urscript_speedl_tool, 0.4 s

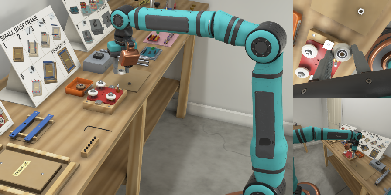R -42 837 1789, 0 100 1, 93 -1 38, 38. Camera 944, 3 47 88, 100 -7 0

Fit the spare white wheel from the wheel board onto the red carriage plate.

speedl(in_tool([-0.069, -0.042, 0.028, 0.00, 0.00, 0.00]), a=5)
rq_move(181)
